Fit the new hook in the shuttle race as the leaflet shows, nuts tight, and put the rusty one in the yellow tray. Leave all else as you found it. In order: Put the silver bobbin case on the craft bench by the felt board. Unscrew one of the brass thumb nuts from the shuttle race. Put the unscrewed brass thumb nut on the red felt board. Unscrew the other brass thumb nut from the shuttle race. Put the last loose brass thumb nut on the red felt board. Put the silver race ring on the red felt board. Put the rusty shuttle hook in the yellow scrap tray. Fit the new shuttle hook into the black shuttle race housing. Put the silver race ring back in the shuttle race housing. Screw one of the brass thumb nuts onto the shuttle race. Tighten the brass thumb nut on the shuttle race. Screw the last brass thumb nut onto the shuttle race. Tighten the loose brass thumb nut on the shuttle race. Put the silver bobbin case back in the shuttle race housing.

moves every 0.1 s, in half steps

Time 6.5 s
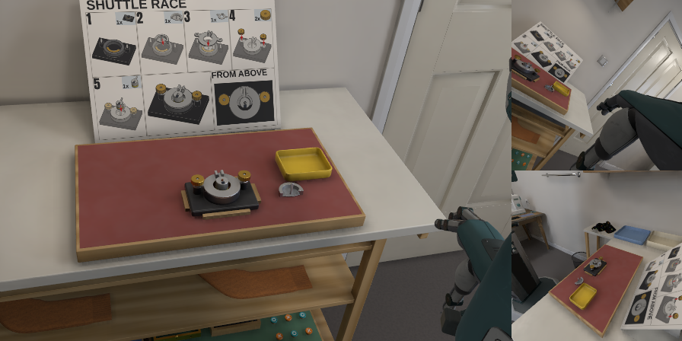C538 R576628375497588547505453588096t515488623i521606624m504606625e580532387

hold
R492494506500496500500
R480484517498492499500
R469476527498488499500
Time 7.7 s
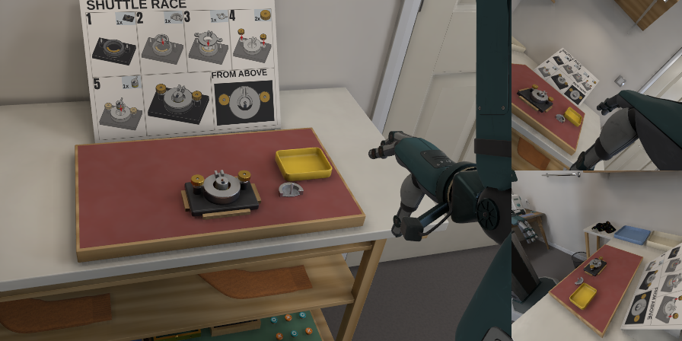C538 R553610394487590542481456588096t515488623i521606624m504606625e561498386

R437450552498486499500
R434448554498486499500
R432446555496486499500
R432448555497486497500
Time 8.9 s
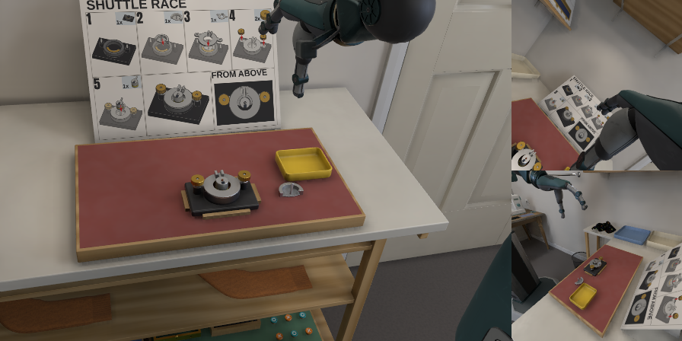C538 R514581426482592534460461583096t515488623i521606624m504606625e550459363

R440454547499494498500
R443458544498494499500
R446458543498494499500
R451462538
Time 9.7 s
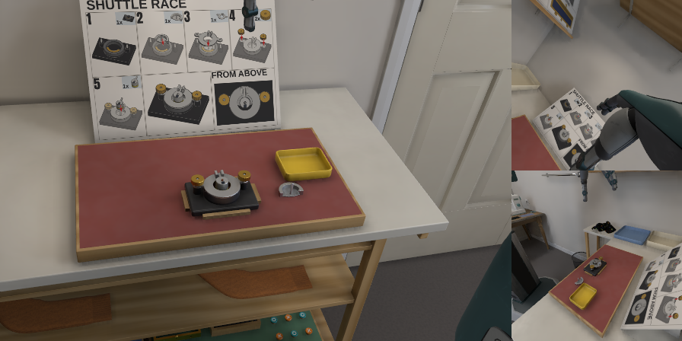C538 R494565443482593531453464581096t515488623i521606624m504606625e548456359

R487490509
hold
R500500500
hold
R500504500
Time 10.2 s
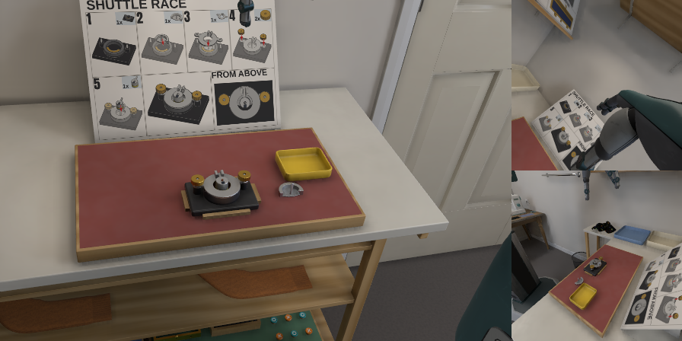C538 R493564443482593531452464580096t515488623i521606624m504606625e547456359

R500510500e500510500
R500520500e500522500
R502532501e501534498
R500542500e500542500
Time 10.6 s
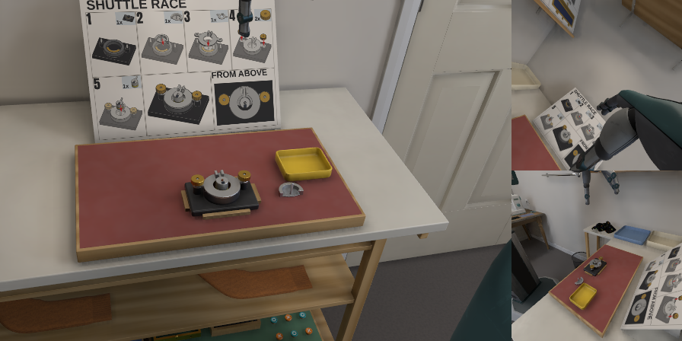C538 R493569443482593531452464580096t515488623i521606624m504606625e547460359

R500550500e499548504
R500552500e496548505
R500548500e499546504
R500544500e500544500
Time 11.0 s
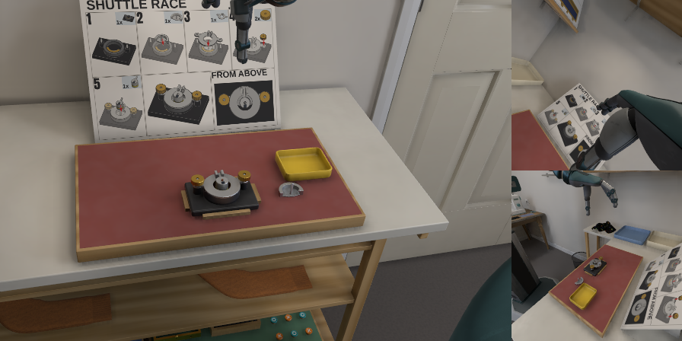C538 R493579443482593531452464580096t515488623i521606624m504606625e547470360

R500544500e500546500
R500542500e500544500
R500544500e500544500
R500544500e500544500
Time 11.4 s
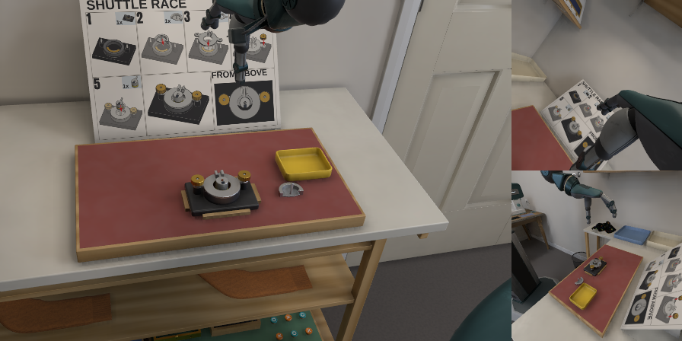C538 R493589443482593531452464580096t515488623i521606624m504606625e547479360

R500544500e500544500
R500542500e500544500
R500542500e501542498
R502542501e500544500
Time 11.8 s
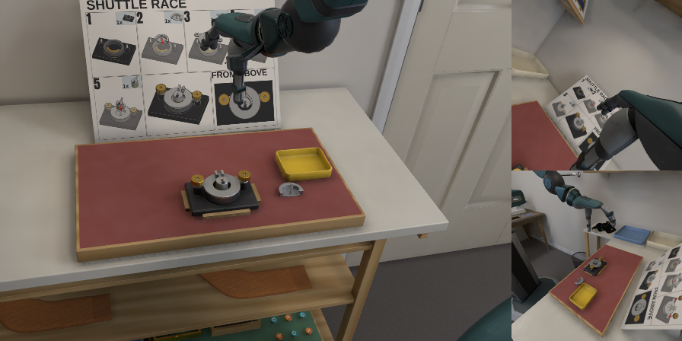C538 R493597443482593531452464580096t515488623i521606624m504606625e547488360

R502542501e500544500
R500544500e500544500
R500546500e500544500
R500542500e500542500
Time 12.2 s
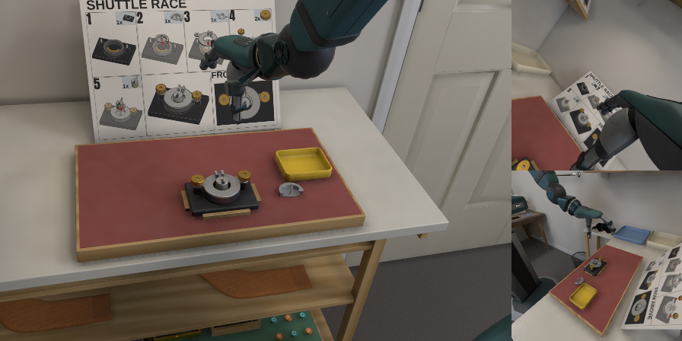C538 R493607443482593531452464580096t515488623i521606624m504606625e547497360

R500540500e500542500
R500540500e501542498
R500544500e501544498
R500540500e501542498
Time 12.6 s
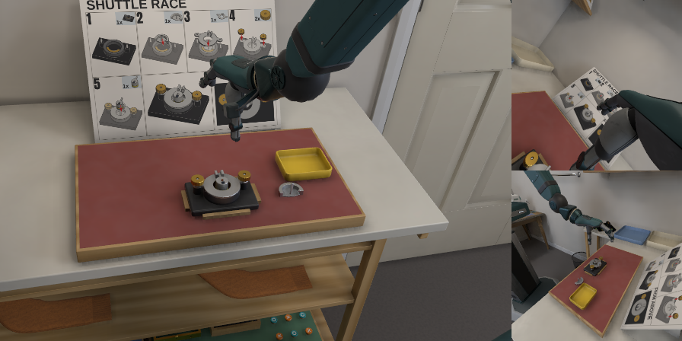C538 R493616443482593531452464580096t515488623i521606624m504606625e547506360

R500532500e504536495
R501520498
R501510498e501512498
hold
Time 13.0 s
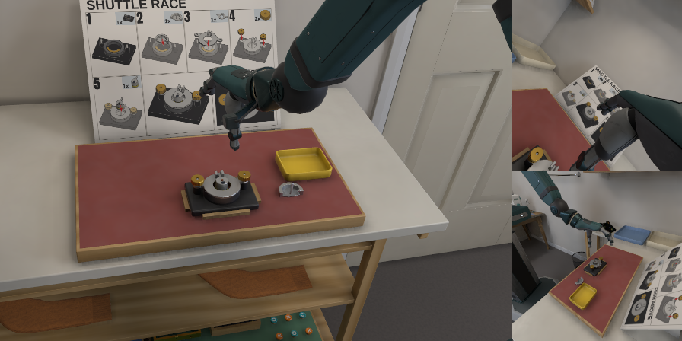C538 R493619443482593531452464580096t515488623i521606624m504606625e548511359

hold
hold
hold
Rt520510500i500499500m500487500
Rt522519501i501489503m500477501
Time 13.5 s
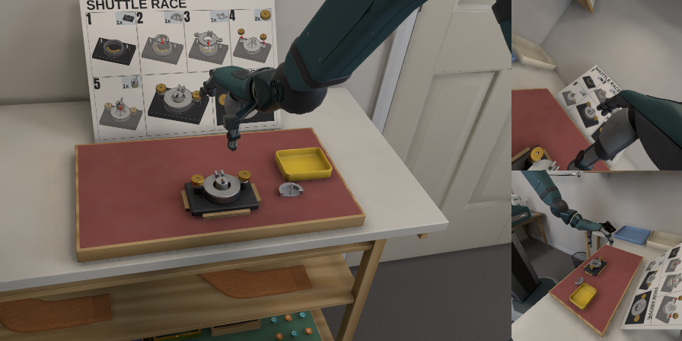C538 R493619443482593531452464580095t525493624i521605625m504600625e548511359

Rt519533502i501477505m499480502
Rt510534499i502476503m499478497
Rt506525498i501476501m500478495
Rt506514497i500476499m501479494
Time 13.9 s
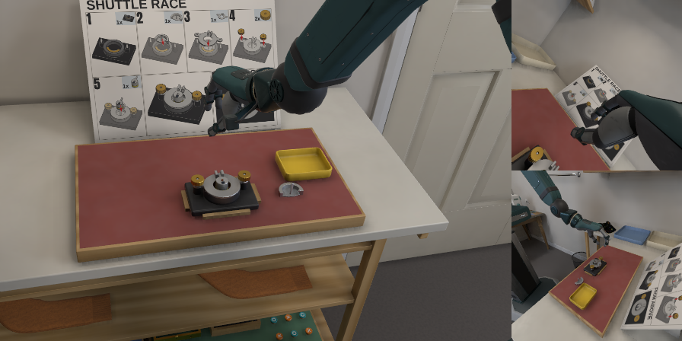C538 R493619443482593531452464580036t539526624i523579629m503574624e548511359

Rt507505498i499477496m502480492
Rt509502498i498478495m501481490
Rt510501497i498484495m501482489
Rt511501496i499488494m500484487
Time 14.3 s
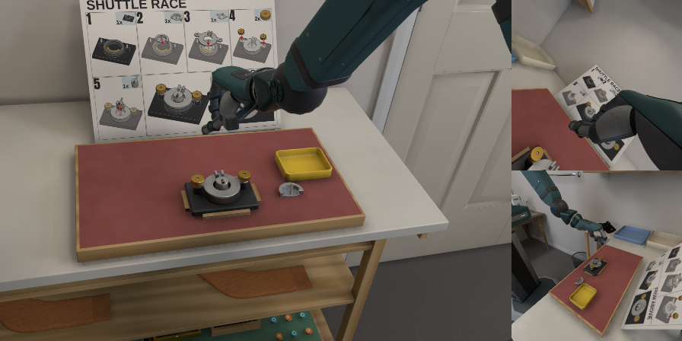C538 R493619443482593531452464580003t551531621i521550623m505547611e548511359

Rt510501496m500486486
Rt510501496i499495496m500487485
Rt507509496i499495495m500489484
Rt499526491i499494494m501491484
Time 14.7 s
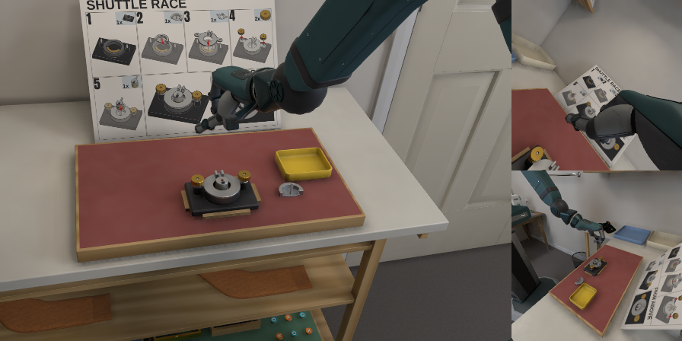C538 R493619443482593531452464580000t562536616i520542617m505531592e548511359

Ri500494494m501495487
Ri500495494m500499490
Ri500496494m500501492
Ri499497494m500502493
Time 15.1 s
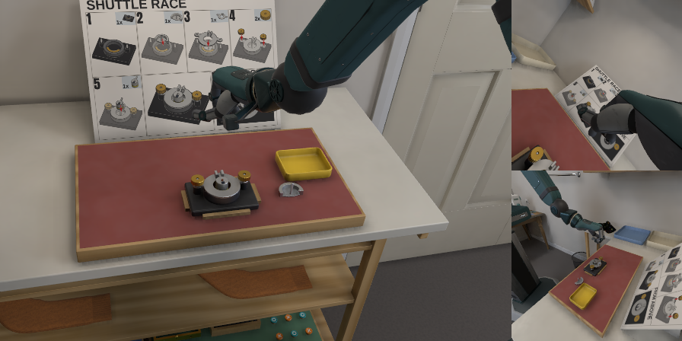C538 R493619443482593531452464580000t558557609i520536609m505529579e548511359

Ri499497494m500503494
Ri500497493m500503494
Ri500498494m500504495
Ri500498494m500504495
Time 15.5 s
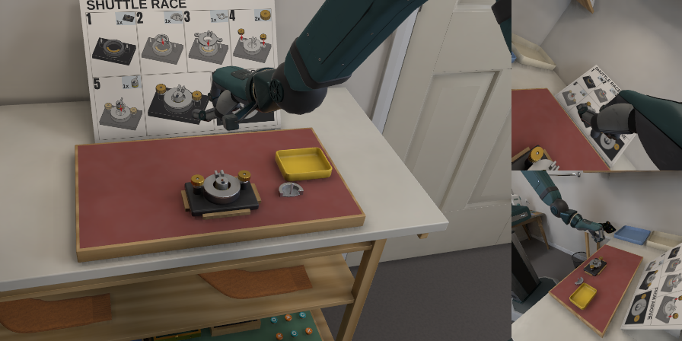C538 R493619443482593531452464580000t558558609i519532601m506533571e547511359

Ri500499493m500504495
Ri500499495m500504495
Rm500504495
Ri500500501m500503497
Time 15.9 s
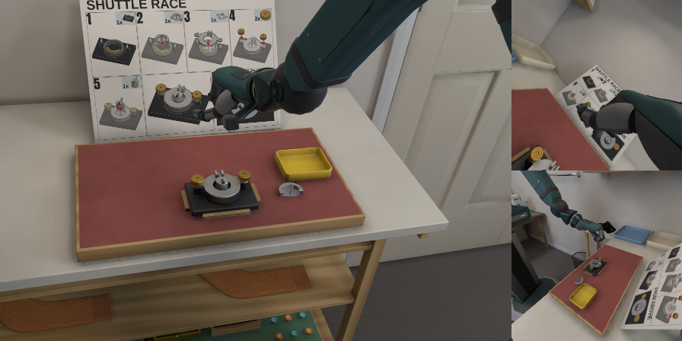C538 R493619443482593531452464580000t558558609i519531595m506539565e547511359

Rt499493505i501506511m500502499
Rt490471514i501527527m500502503
Rt474449517i498556529m501502507
Rt467441510i497563517
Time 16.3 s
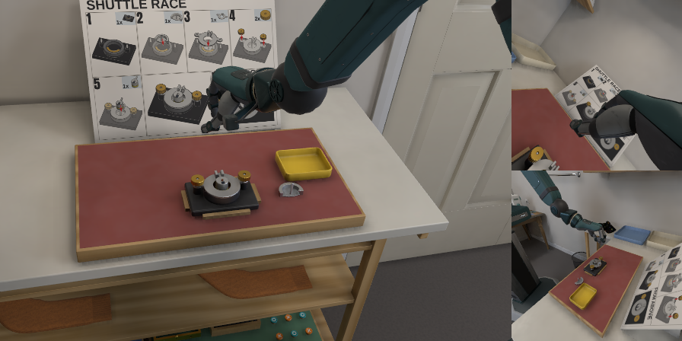C538 R493619443482593531452464580000t549534622i520557622m506541567e547511359

Rt468455502i495545503m500503507
Rt481474497i497524496
Rt489489497m500502503
hold
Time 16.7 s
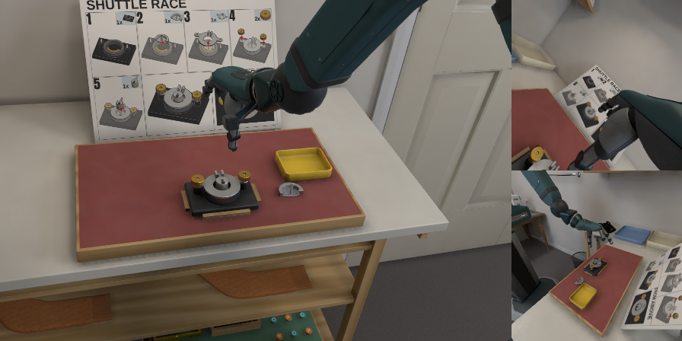C538 R493619443482593531452464580071t517488623i516604624m506544574e547511359

hold
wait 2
Rt500502501i500499501
R502508499497500497500t500518502i500481502
R503516497491500495500t500517502i500482502
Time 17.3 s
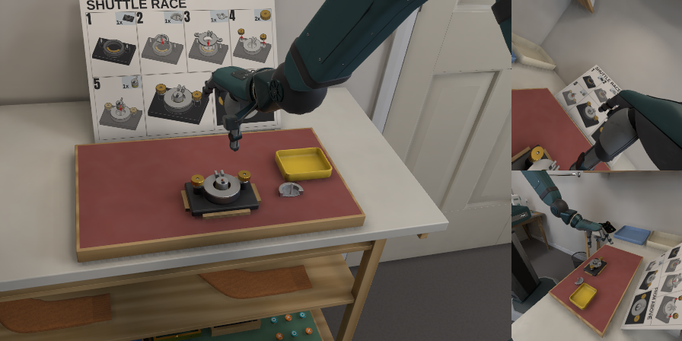C538 R493620443482594530452465581066t515491624i516601625m506544574e547512359

R503524497488500492500
R502526494486500492500t500508499i500490499
R504530495484500491500t499510500i499489500
R504532495482500491500t499511500i499488500
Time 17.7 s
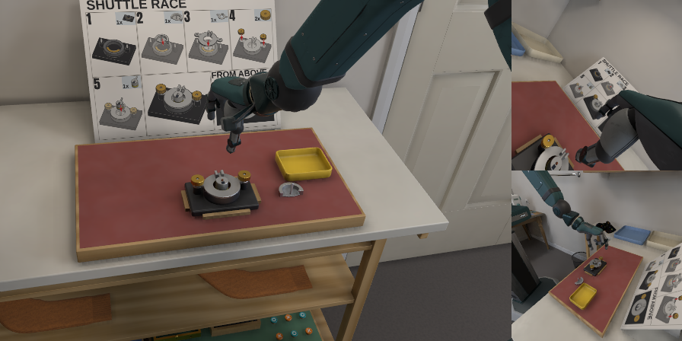C538 R494625442488597520450476584040t515508625i515582625m506544574e547513360

R504534495482500489500t500512500i500495500
R504532493482500489500t500509500i500495500
R506530493482500489500t501507499i501489499m500500499
R506530493484500491500t500501500i500497500m500499500
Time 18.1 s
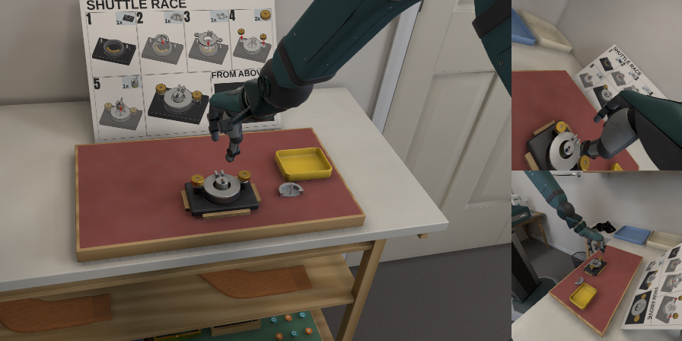C538 R495632440495600508449491586023t515520625i515573625m506544574e545517363

R503526497486500492500t501510498i501489498m500500499
R503522497489500495500t500499500i500503500m500500501
R503512497493500496500t500499500
Ri499506501
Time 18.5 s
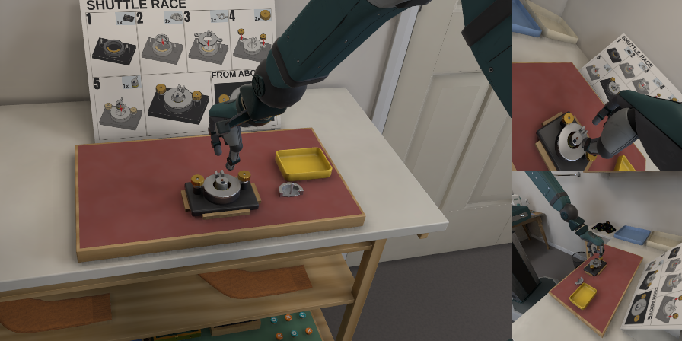C538 R496637439500600500449500586019t515523624i516570625m506544574e544519364

hold
R500500500
hold
R500502500503494497500
R498504499507488496500
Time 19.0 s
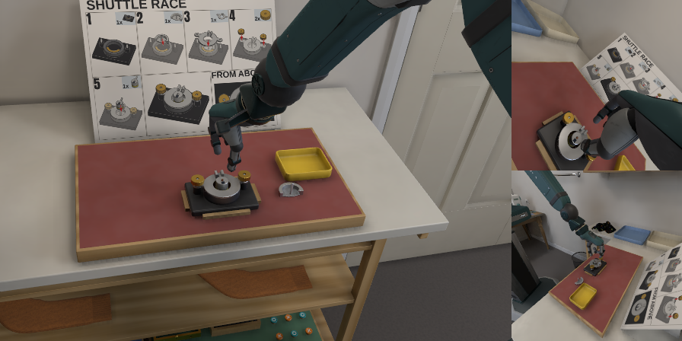C538 R496637439501600500448500585022t515521624i515572625m506544574e544520364

R499506498509484492500
R499508498509482490500
R499508498511480491500
R497508497514478489500
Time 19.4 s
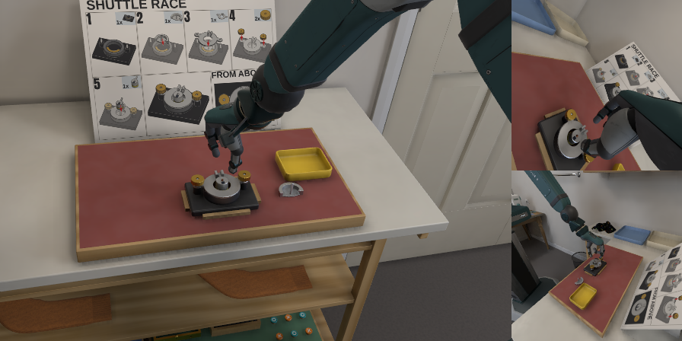C538 R496638439506600507439498579022t515521624i515572625m506544574e544520364

R497508497514476487500
R499510498514476487500
R499510498514476487500
R497510495514476487500
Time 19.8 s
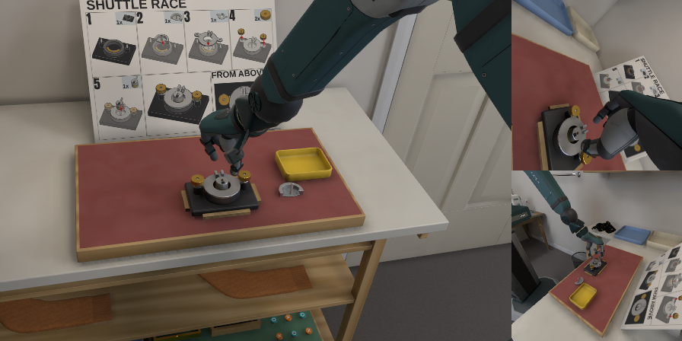C538 R496640439513597520425497566022t515521624i515572625m506544574e543521364

R497508495514478487500
R499508498514478487500
R501508498514480487500
R501510498512482489500
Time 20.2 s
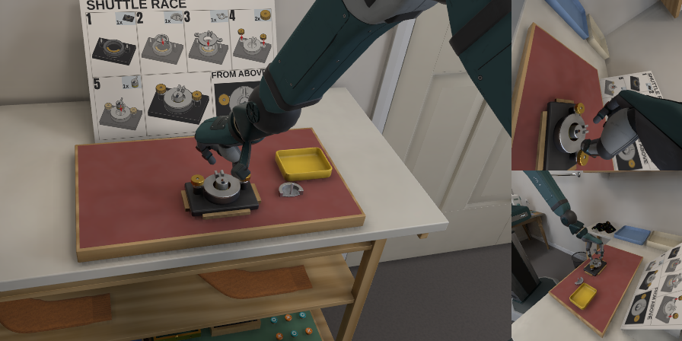C538 R496642439518593532415498553022t515521624i515572625m506544574e541522364

R499508498509484490500
R499506498509488492500
R501502498506492495500
hold
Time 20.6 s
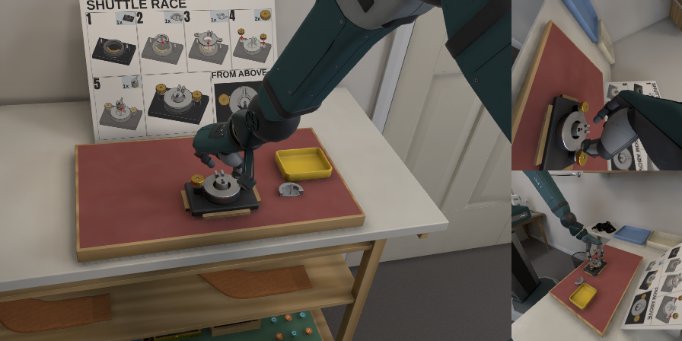C538 R496643438520590539411500546022t515521624i515572625m506544574e541523364

hold
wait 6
R500504500t500503500i500497500
R498508499t501511498i501490498m500500498
R498512499t500506499i500495499m500500499
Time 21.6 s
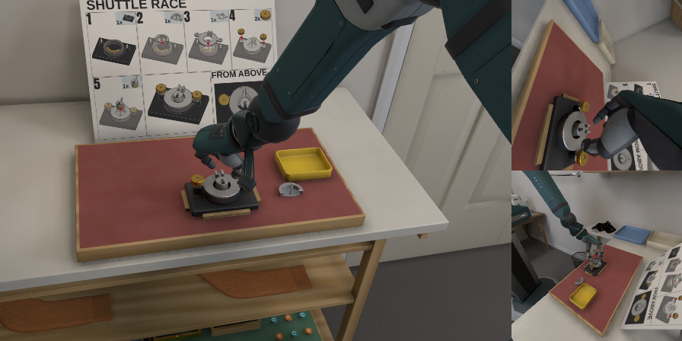C538 R495644438520590539411500545018t515524624i515569625m506544574e541523365

R499512498t500499500i500501500m500500501
R499514498m500500501
R499516498
R499516498
